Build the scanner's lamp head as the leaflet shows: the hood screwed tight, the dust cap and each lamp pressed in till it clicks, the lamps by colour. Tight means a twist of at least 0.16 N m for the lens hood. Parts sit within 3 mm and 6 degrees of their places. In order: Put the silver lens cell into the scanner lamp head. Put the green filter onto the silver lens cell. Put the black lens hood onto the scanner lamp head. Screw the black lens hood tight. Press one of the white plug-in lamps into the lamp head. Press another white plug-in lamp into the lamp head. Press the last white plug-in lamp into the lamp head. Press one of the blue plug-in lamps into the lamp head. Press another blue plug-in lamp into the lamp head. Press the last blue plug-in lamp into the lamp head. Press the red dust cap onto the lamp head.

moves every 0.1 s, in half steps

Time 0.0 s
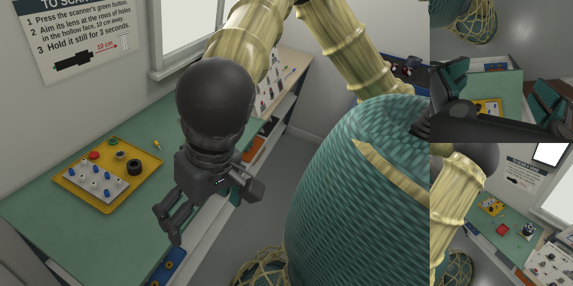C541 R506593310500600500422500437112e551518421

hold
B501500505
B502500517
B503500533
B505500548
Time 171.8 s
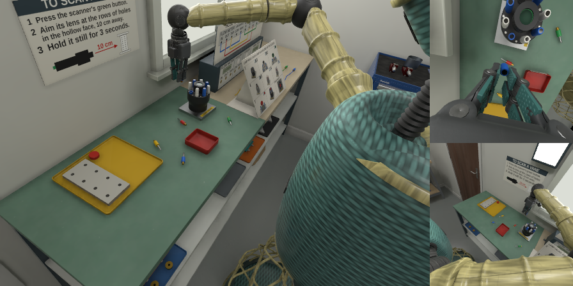C541 R476626501499600500581500442015e594556514

R561508577500506500500
R543538555502504499500
R524562529502504499500
R509566511
R501554502
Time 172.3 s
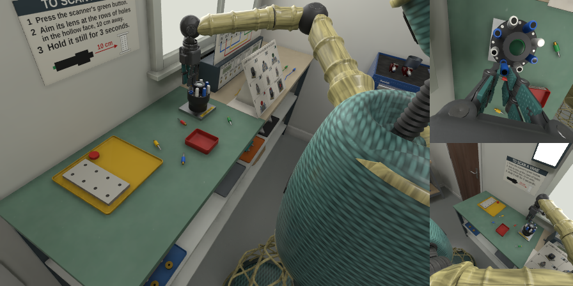C541 R485639512500600500579500439015e604562518

R500536497
R500520497
R502508499
hold
R499500498
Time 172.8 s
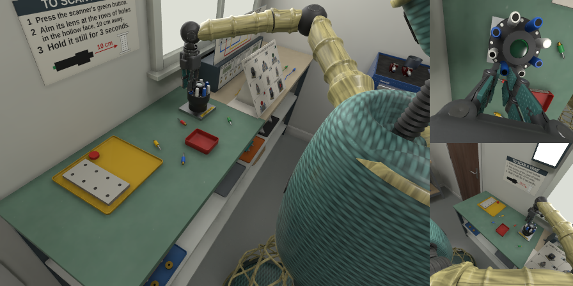C541 R485643512500600500579500439015e604564518

hold
hold
hold
R500498497
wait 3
R500500497
R500504497
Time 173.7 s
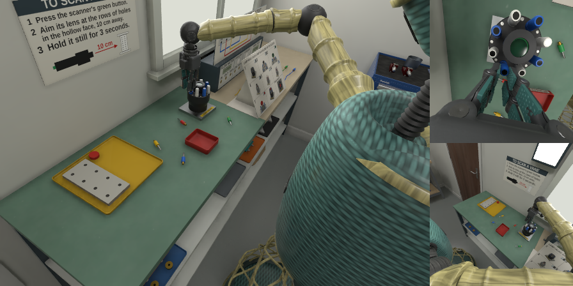C541 R485643512500600500579500439015e604564518

R499506498
R499508498
R499508498
R500508497
R500510497
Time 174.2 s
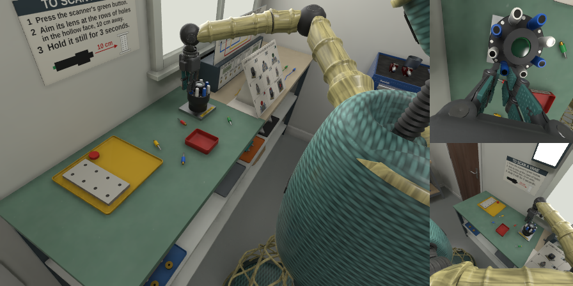C541 R485644512500600501579501439015e603564518

R500514497
R500516497
R500516497
R502520499
R502522499
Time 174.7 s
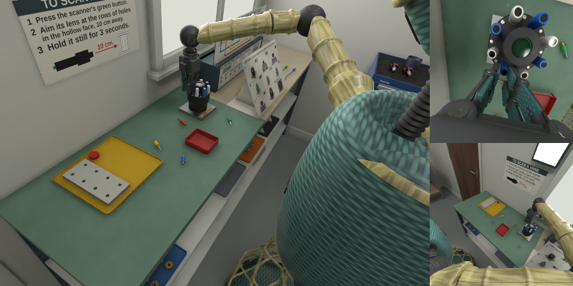C541 R485646512500600501579501439015e603564519

R502520499
hold
hold
R500510497e503512503
R500504497497500500500
R502500499
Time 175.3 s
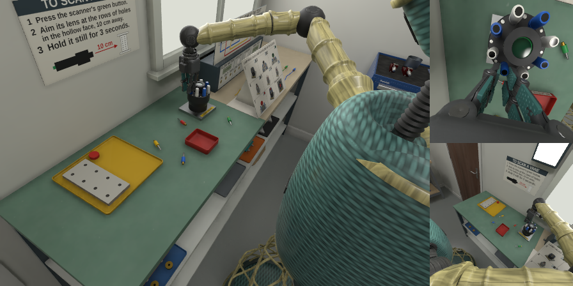C541 R485646512500600501579501439015e603565519

R500498497
R500496497
hold
hold
R500498497500500500510
R500498497500500500506
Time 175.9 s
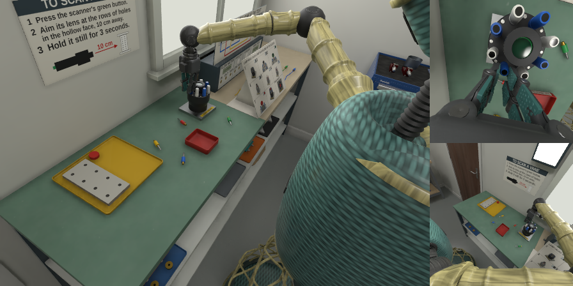C541 R485646512500600500579500439023e603565519

hold
hold
hold
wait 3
R499482498
R499460498
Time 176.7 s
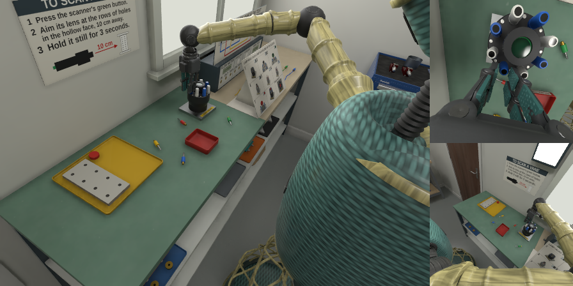C541 R485645512500600500579500439022e603565519

R495438494
R486432483500498500500
R462448461
R440474438500496497534
R426498424e418486480
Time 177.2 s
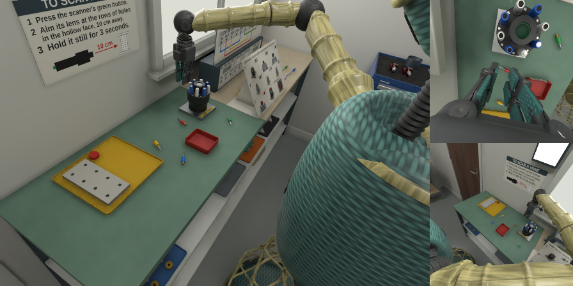C541 R477631504500600500580500441023e596558515

R425510419500496500500
R428514422
R428516422501496502500
R423516421
R425516419498496501500
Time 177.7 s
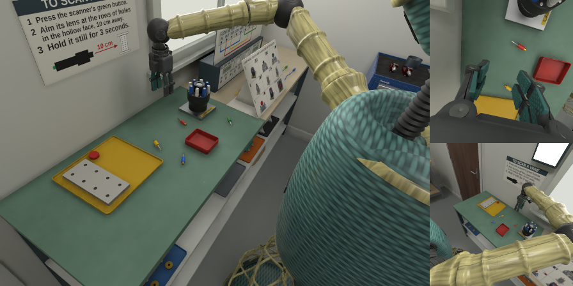C541 R457635482501600501582500443056e572555508

R427514422498496501500e418508464
R427514422e418510461
R426516424501496502500
R425516422
R426516421498496501500
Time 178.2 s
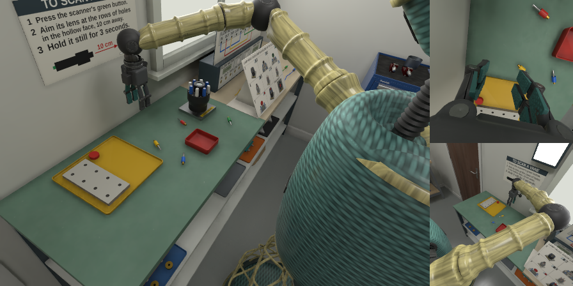C541 R437640461501600500584500446056e549557496

R427514422498496501500
R426516424501496502500
R425516422501496502500
R426516421
R429520424500498503500e429530437
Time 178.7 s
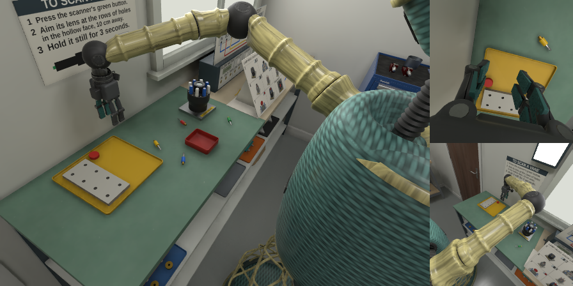C541 R416644440501600500586499449056e527561478

R430532428500496503500
R438550435501496502500
R453566450501496502500
R472574469
R487570487500498503500
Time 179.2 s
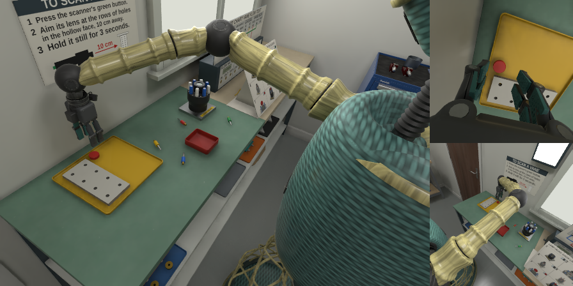C541 R402659424501600500587499452056e512573463

R496558498500498503500
R498540501
R500524500500498500500
hold
R502504499
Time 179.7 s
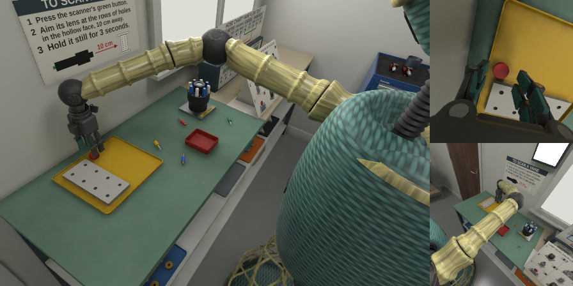C541 R401669424500600500588500453056e510578462

hold
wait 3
R501500502
hold
hold
hold
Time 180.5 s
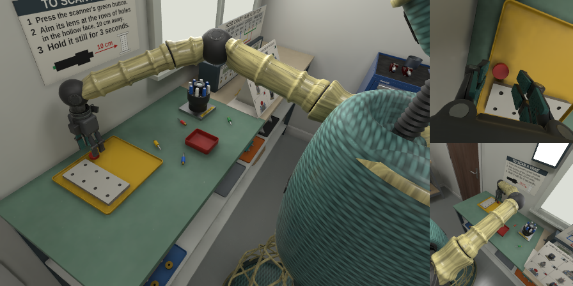C541 R401669424500600500588500453056e511578463

R498510501
R498522501
R497532500
R499532498
R500522500
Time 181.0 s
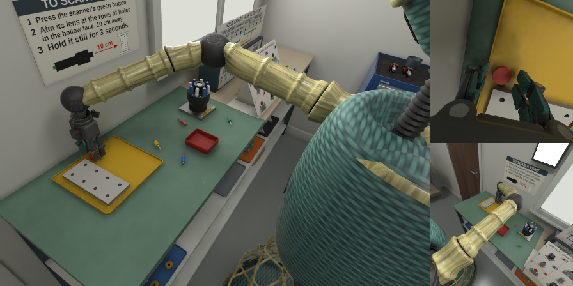C541 R401675424500600500588500453056e510582462

R500512500
hold
hold
R500500500500500500460
R500500500500500500460
